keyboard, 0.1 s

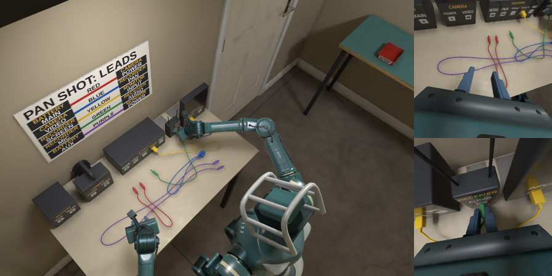R -17 1264 857, -45 79 41, 68 0 73, 11. L -144 1155 351, -23 79 57, 93 0 37, 38. Base. Camera 1316, 9 83 55, 99 -10 0

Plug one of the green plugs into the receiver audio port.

R> a2 f1 w2 x11
